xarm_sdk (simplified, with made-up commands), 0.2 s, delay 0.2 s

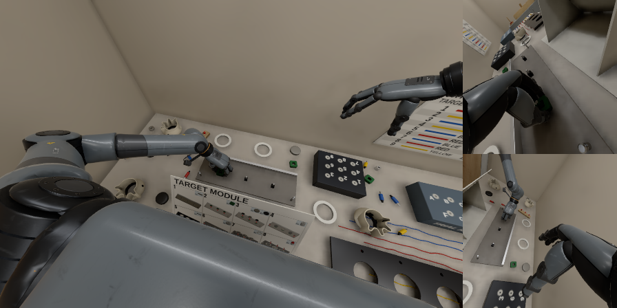R 519 -250 383, 0 0 -100, 34 94 0, 96, tips 17 -13 122, 29 106 123, 6 107 125, -18 107 121. L 414 166 29, 0 1 -100, -1 100 1, 29, tips 17 -24 124, 26 -69 125, 6 -68 124, -14 -43 56. Base. Head 17 57. Camera 116 20 692, 52 16 -84, 29 -96 0
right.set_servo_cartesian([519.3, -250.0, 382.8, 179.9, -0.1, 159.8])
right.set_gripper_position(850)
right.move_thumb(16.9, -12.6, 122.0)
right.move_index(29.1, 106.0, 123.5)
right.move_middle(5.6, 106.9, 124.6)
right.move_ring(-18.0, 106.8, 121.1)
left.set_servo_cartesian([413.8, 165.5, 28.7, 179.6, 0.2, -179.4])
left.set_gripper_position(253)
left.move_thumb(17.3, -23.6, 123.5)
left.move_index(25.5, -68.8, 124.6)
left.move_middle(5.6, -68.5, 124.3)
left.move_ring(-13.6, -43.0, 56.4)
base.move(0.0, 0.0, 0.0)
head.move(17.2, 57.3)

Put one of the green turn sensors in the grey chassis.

right.set_servo_cartesian([519.5, -249.9, 382.6, 179.9, -0.1, 159.8])
left.set_servo_cartesian([413.9, 165.6, 28.1, 179.5, 0.2, -179.4])
left.set_gripper_position(342)
left.move_thumb(17.6, -16.8, 123.8)
left.move_index(26.1, -75.8, 124.8)
left.move_middle(5.6, -75.6, 124.5)
left.move_ring(-13.5, -42.6, 57.4)
base.move(0.1, 0.0, 0.0)
